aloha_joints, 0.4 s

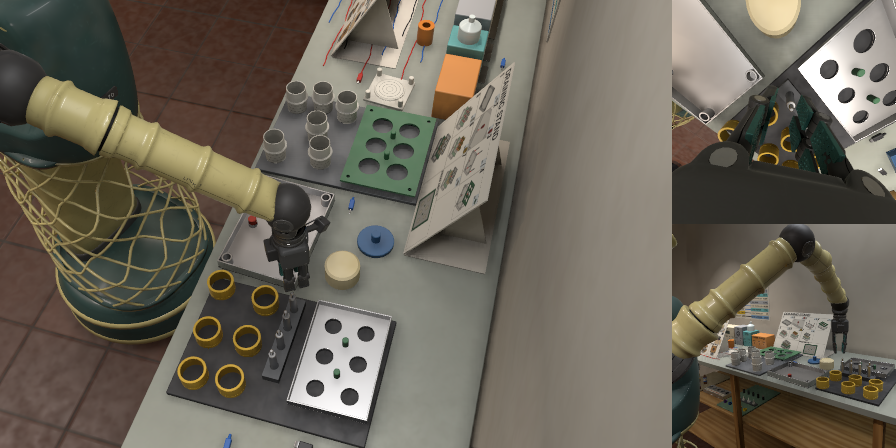R joints 131 13 26 83 -33 -59 -23, 859 -142 148, 0 0 -100, 78 -63 -1, 28. Torso joints 605. Camera 1346 -692 1354, -33 48 -82, 83 56 -1
[2.292, 0.225, 0.455, 1.446, -0.570, -1.022, -0.409, 0.25, 0.605]

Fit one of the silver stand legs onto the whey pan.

[2.250, 0.238, 0.471, 1.417, -0.607, -1.015, -0.468, 0.25, 0.606]
